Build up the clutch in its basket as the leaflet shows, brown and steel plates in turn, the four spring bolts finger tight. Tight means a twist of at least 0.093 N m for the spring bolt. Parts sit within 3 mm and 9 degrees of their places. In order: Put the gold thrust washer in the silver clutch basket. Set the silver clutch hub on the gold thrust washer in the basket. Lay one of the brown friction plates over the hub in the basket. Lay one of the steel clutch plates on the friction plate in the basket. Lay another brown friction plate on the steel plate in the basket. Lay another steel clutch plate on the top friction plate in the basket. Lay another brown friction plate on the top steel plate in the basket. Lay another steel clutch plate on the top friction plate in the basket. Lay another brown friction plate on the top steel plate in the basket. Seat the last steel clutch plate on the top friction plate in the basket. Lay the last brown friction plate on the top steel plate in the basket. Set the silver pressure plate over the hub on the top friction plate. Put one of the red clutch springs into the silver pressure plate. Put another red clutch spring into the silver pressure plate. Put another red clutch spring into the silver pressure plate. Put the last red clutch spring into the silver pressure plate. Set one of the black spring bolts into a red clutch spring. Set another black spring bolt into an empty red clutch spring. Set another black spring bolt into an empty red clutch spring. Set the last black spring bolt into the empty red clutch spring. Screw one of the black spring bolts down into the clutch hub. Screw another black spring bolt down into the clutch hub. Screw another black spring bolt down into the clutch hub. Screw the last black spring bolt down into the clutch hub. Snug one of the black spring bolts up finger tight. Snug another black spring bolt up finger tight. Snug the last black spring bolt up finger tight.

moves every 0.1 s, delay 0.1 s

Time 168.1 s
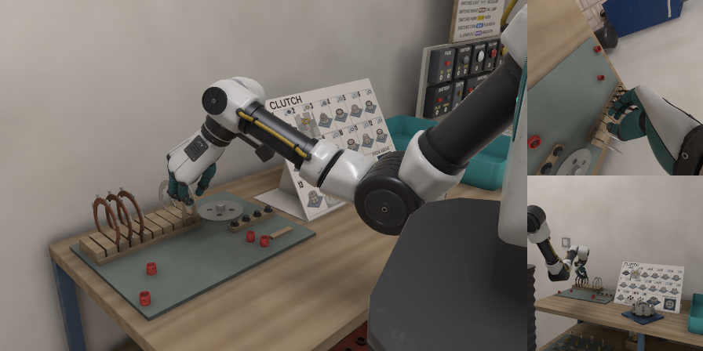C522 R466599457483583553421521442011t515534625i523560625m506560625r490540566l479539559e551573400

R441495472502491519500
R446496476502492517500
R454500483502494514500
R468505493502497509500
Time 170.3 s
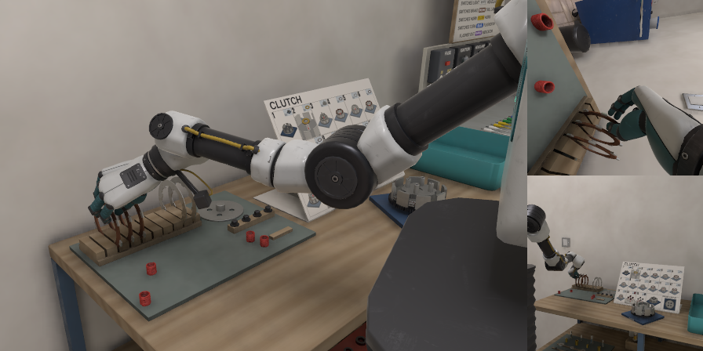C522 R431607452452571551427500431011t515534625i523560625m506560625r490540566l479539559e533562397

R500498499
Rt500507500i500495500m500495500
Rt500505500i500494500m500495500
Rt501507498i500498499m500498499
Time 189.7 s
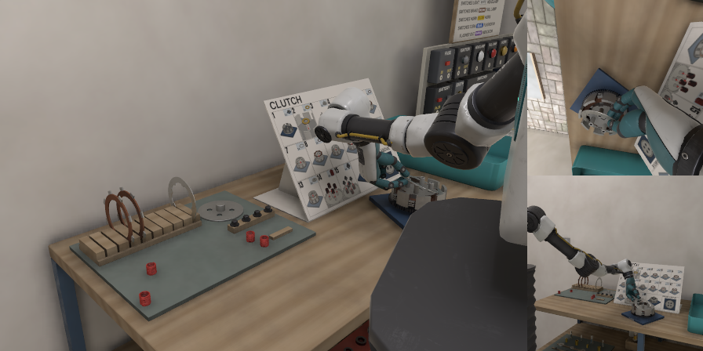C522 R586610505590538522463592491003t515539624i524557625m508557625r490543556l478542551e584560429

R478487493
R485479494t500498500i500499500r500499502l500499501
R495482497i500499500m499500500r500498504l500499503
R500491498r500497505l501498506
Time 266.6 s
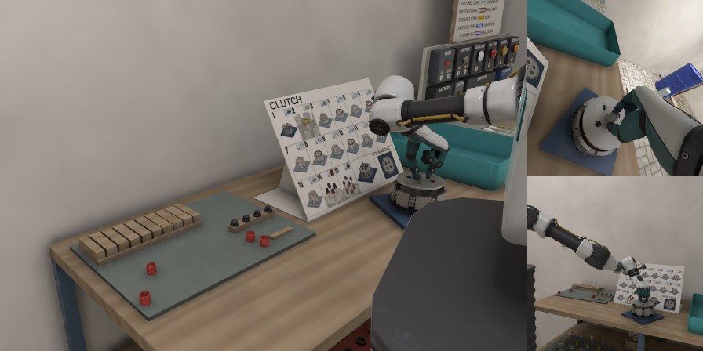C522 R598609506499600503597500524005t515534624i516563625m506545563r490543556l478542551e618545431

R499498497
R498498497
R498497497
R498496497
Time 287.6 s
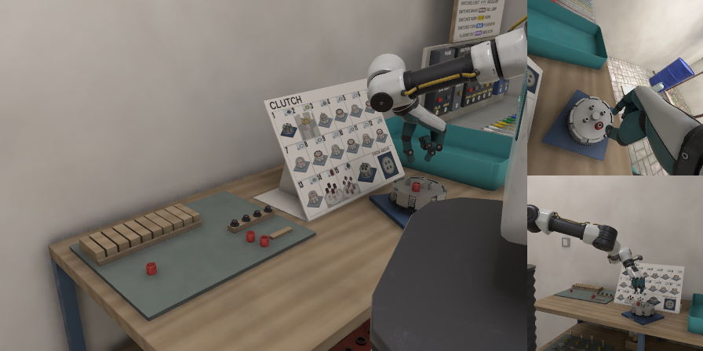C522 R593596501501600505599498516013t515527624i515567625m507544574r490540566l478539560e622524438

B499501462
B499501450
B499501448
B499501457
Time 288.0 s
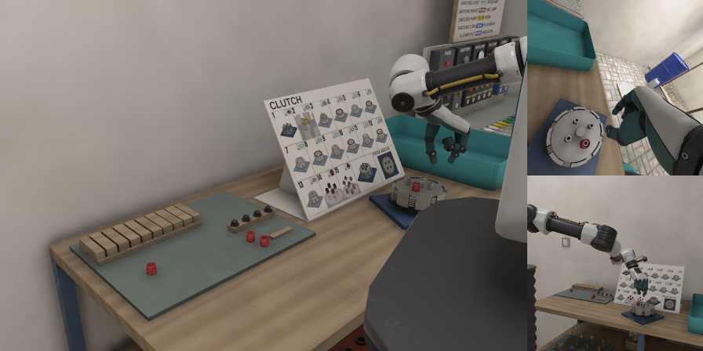C522 R609597498502600505600498507013t515527624i515567625m507544574r490540566l478539560e632524432

B499501475
hold
hold
hold
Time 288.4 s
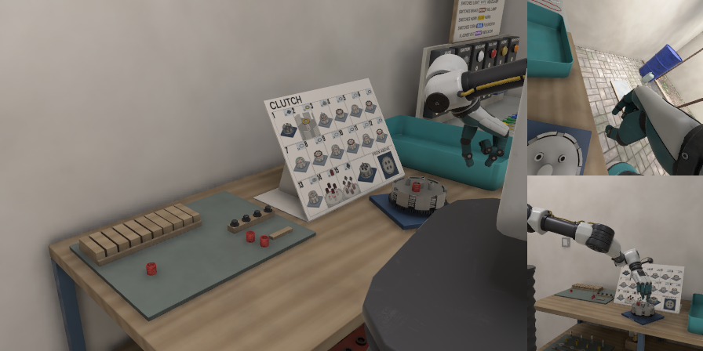C522 R624596493502600505600498499013t515527624i515567625m507544574r490540566l478539560e641524426

hold
hold
hold
R488500495499494501500
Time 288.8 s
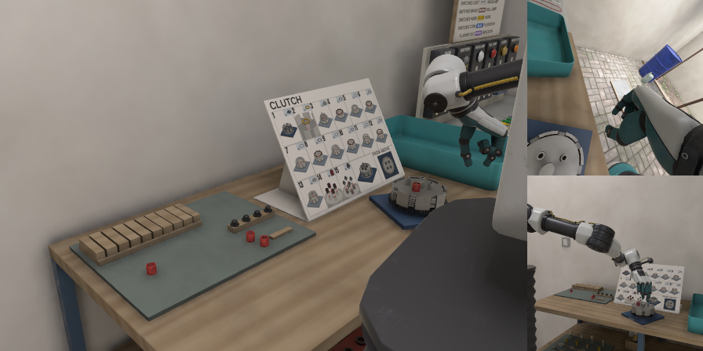C522 R624596494502600505600498499013t515527624i515567625m507544574r490540566l478539560e641524426

R473503493499487502500
R456506489499480504500
R445508487499475505500
R438509485500472506500
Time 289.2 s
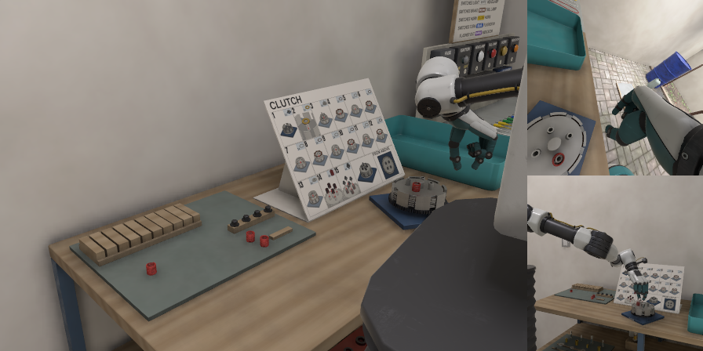C522 R617598492500600504599500510013t515527624i515567625m507544574r490540566l478539560e640532424

R437510485501472507500
R437510484501473507500
R436510484501473506500
R435509484502473505500
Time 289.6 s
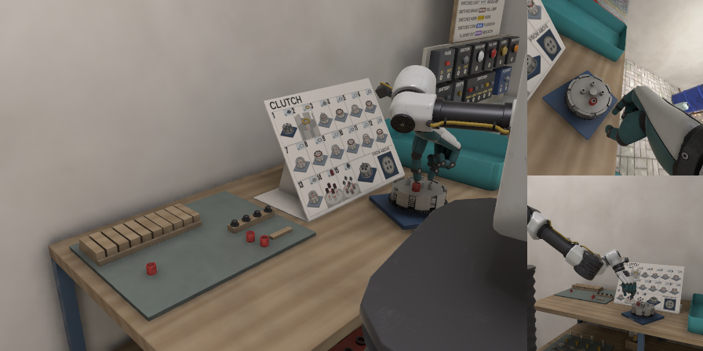C522 R589602486489599501586509551013t515527624i515567625m507544574r490540566l478539560e632555416

R436508484503474505500
R436508484503474505500
R435508483503474504500
R434507482504474503500
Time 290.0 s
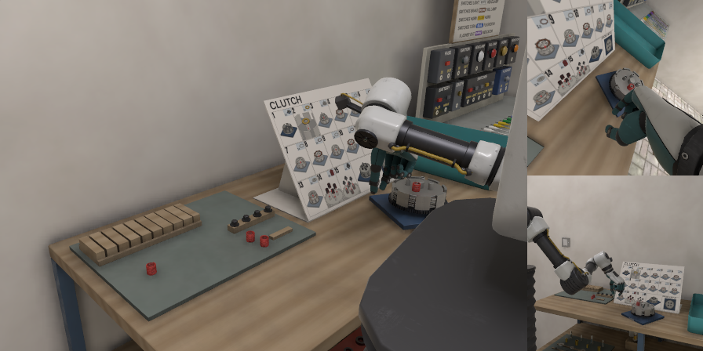C522 R563606480482598498561512579013t515527624i515567625m507544574r490540566l478539560e613573405

R433506481504475502500
R435507481505476501500
R435507481505476501500
R437507481505476500500
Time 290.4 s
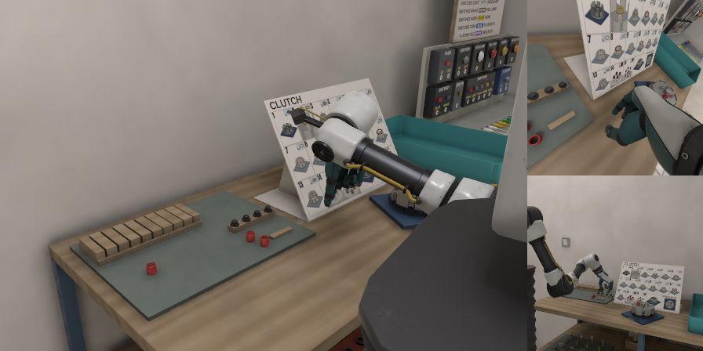C522 R536609473480598497529509595013t515527624i515567625m507544574r490540566l478539560e591582393

R441506482506477500500
R451509484505481500500
R463511488504486500500
R478514493502492500500
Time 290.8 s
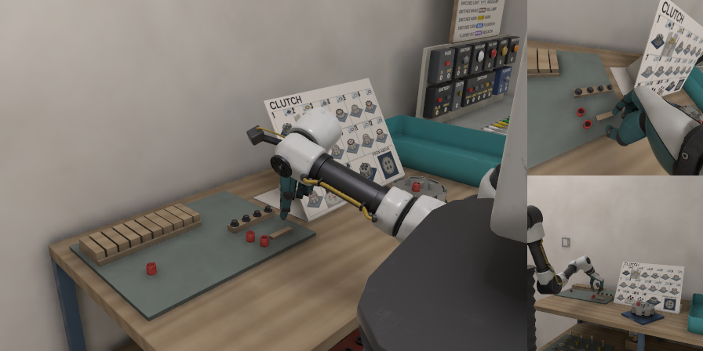C522 R512613466482598498498502600013t515527624i515567625m507544574r490540566l478539560e574584384

R490515497
R498510499
R501504499
R501499499
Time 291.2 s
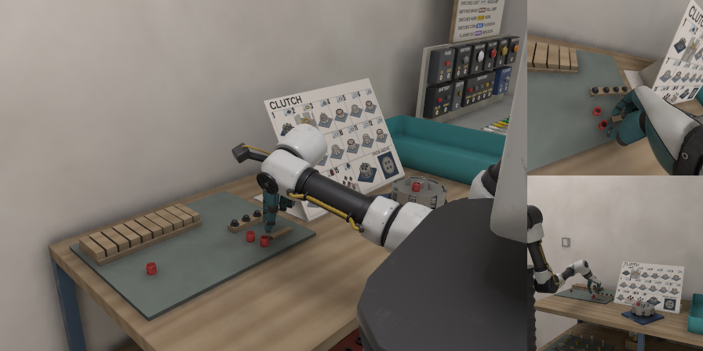C522 R506619464482598498491501600013t515527624i515567625m507544574r490540566l478539560e571583382

hold
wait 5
R500498500
hold
hold
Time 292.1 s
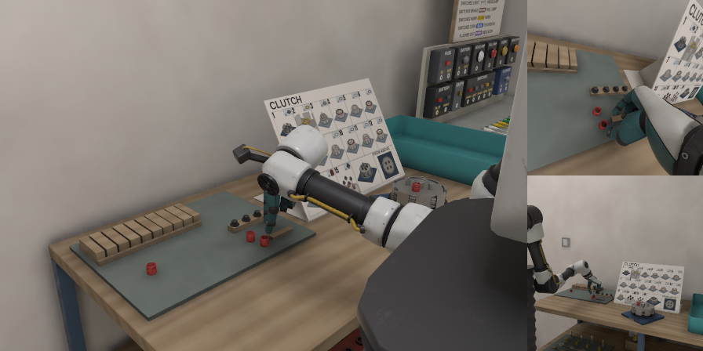C522 R506619465482598498491500600013t515527624i515567625m507544574r490540566l478539560e571583382

R500499499
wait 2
R498508496501500500500t500497500i500502500
R496517493
R496521493
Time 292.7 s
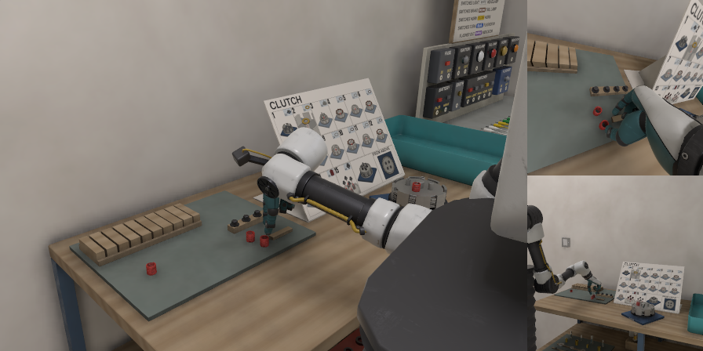C522 R505621464482598499491500600015t515526624i515568625m507544574r490540566l478539560e571583382

R496514497
R498507499
hold
R500499499t500500501
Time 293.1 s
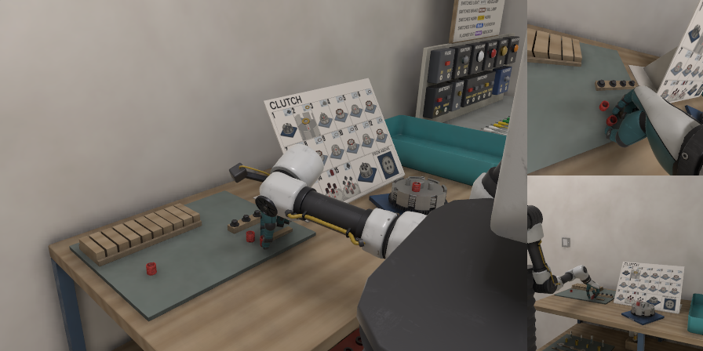C522 R504627463482598499491500600017t515525624i515568625m507544575r490540566l478539560e570584380

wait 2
Rt500505500i500496500
Rt500506500
Rt500506500i500496500
Rt500505500i500496500
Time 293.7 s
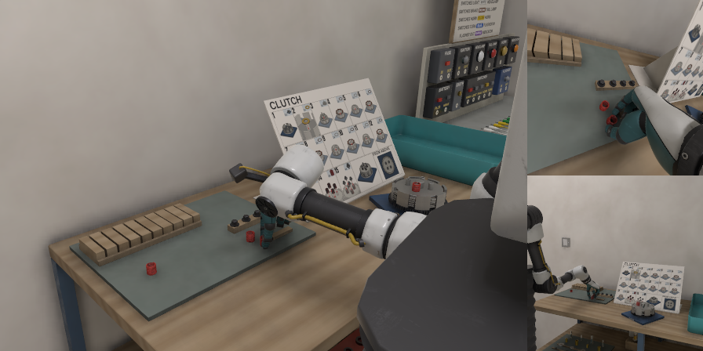C522 R504627463482598499491500600011t515529625i515565625m507544575r490540566l478539560e570584380

Rt500505500i501496500
Rt500505500i501495500
Rt500504499i500497499m500500499
Rt501508497i501492497m500500497r500500498l501501498
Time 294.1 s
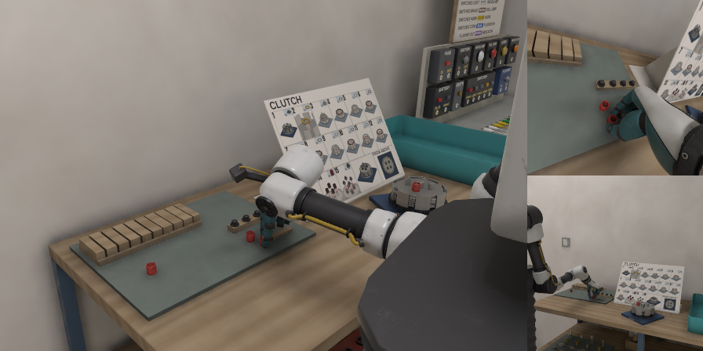C522 R504627463482598499491500600006t515532625i516563626m507544574r490540566l478539560e570584380

Rt501511496i502489496r500500497
Rm500500497r500500497l501500497
Rt501512496i501489497m500500497r500500497l501500497
R500496499m500500497r500500497
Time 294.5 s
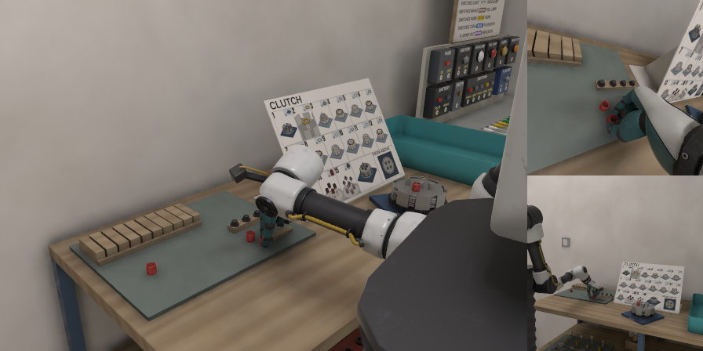C522 R504627463482598499491500600005t515533624i516562625m507544571r490540563l479539557e570584380

R500487499t501511497m500500497r500500497l500500498
R503477500500501500500m500500497r500500497l500500498
R516471506500505501500
R532472512499509502500m500500497r500501497l500501498
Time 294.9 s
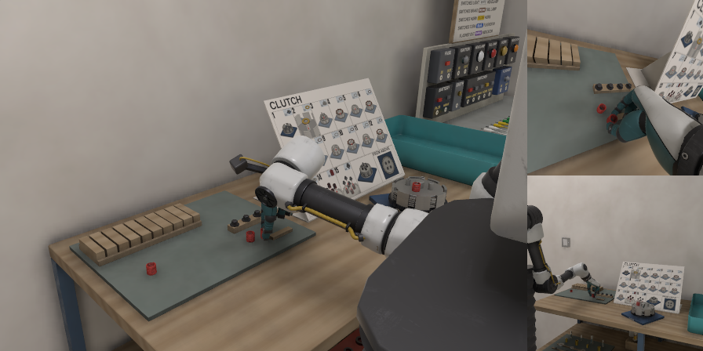C522 R505621464482598499492500600005t515533624i515562625m507544567r490540559l479540554e570583380

R548478519499512502500
R557483523499515502500m500500497l500501498
R562486525499516502500
R561487524499516502500m500501498r499501499l500501499
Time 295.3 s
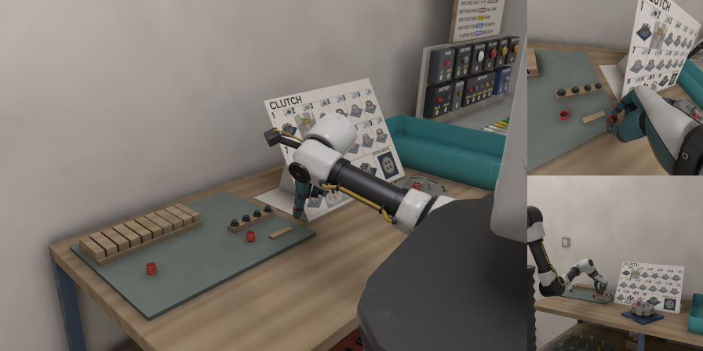C522 R525614472479598501511501599005t515533624i515562625m507544564r490541557l479541552e583584387

R562487524499516502500
R561487524499517501500
R560487524499517500500r500502499
R559487523499517499500
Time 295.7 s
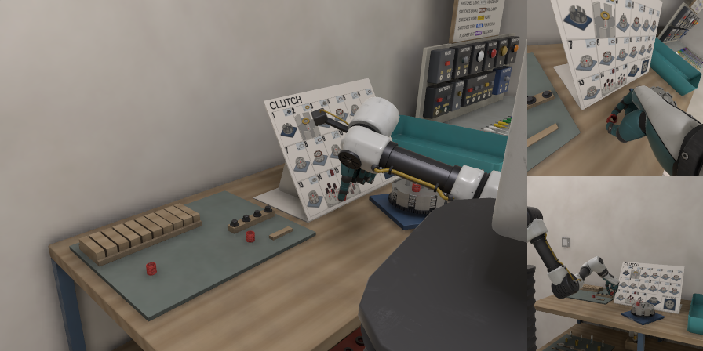C522 R550609482477597505533503594006t515533624i515562625m507545563r490542556l478542551e607579398

R559487523499517498500
R559487523499517498500
R560486524500518497500
R560486524500519497500
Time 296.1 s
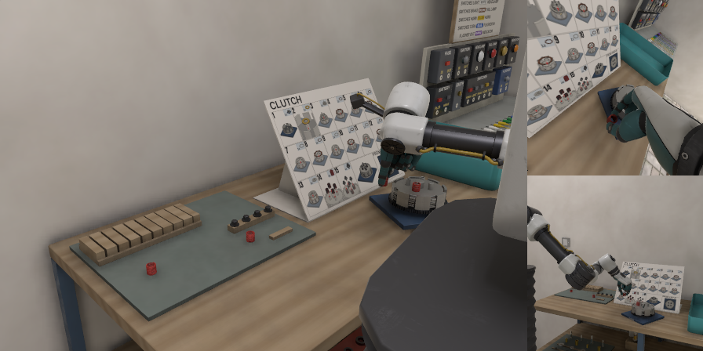C522 R571605491480598508552503585006t515533624i515562625m507545563r490543556l478542551e628563410

R558489522500519497500
R553492520500517497500
R542499515500514497500
R529505511500510498500
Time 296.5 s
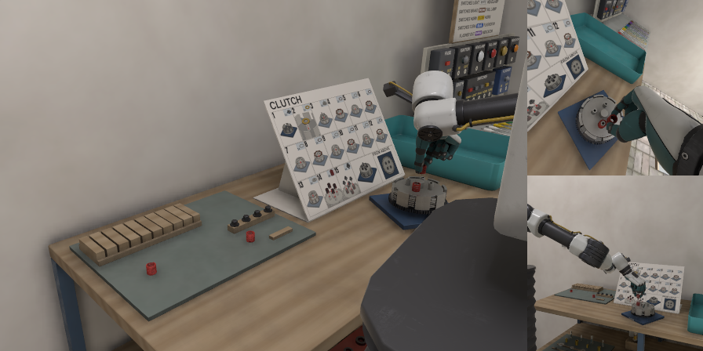C522 R598601501487598513574501568006t515533624i515562625m507545563r490543556l478542551e641539419

R515511505
R505511502
R500507499
hold
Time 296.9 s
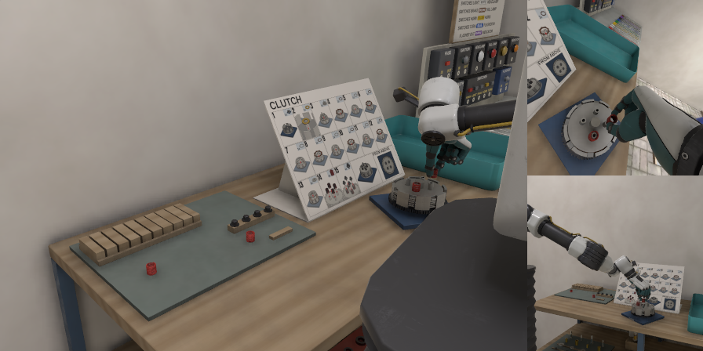C522 R603606504488598514578500563006t515533624i515562625m507545563r490543556l478542551e640541419

R499499499
hold
R499498499500501500500
hold
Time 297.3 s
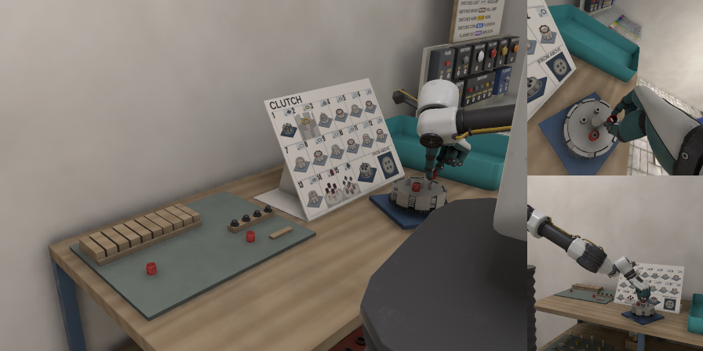C522 R603607504489598514578500563006t515533624i515562625m507545563r490543556l478542551e640544418

hold
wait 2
R500500498501500500500
R500501498502500501500
R499502498503500502500
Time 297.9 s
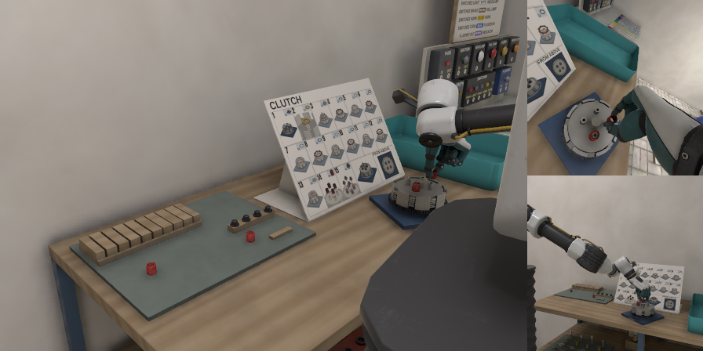C522 R603607503489598514578500562006t515533624i515562625m507545563r490543556l478542551e640544418

R499501499503500503500
R499502499503500503500
R499503499
R499504499501499501500
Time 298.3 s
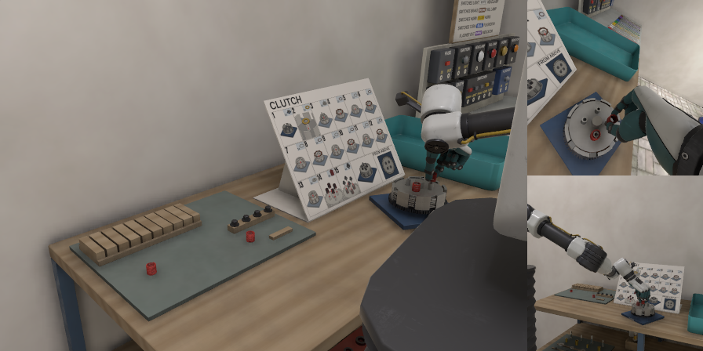C522 R603608503485597518578500562006t515533624i515562625m507545563r490543556l478542551e641543417

R499504499
R500504499
R499504499
R499503499
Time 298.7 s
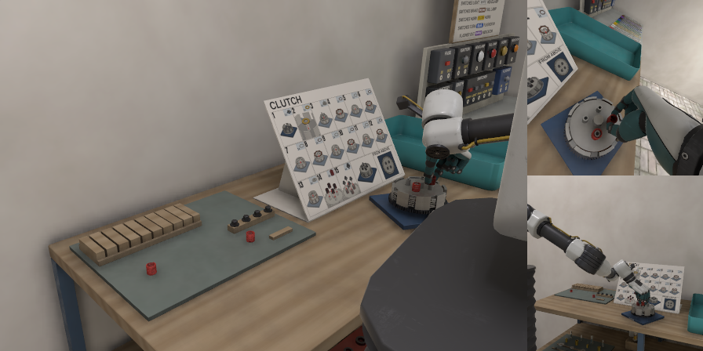C522 R603610503484597519578500563006t515533624i515562625m507545563r490543556l478542551e641545416

R499504499
R499504499
R499504499
R499503499
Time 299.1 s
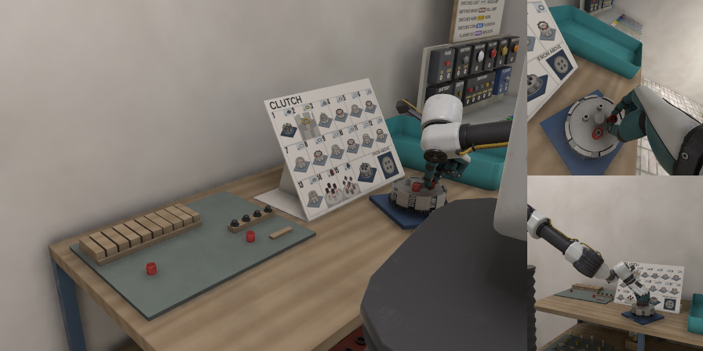C522 R603613503484597519578500563006t515533624i515562625m507545563r490543556l478542551e639548414

hold
hold
Rt503511497
hold
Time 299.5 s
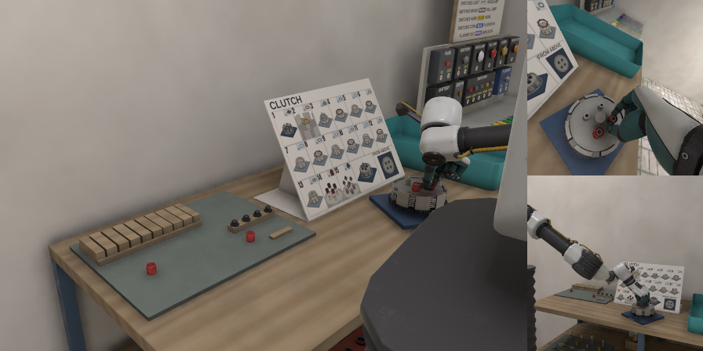C522 R603614503484597519578500563005t515533624i515562625m507545563r490543556l478542551e639550414

Rt501508498i501492498
Rt500503499i501497499
Rt499499500i500501500
Rt499497500i500503500
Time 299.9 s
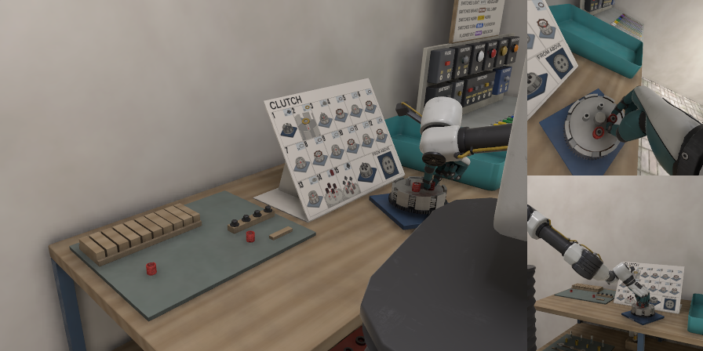C522 R603614503484597519578500563006t516533624i515562625m507545563r490543556l478542551e639550414

Rt499496500i499503500
hold
Rt500497500m500500502r500499502l500499501
Rm500497504r500496503l500500503
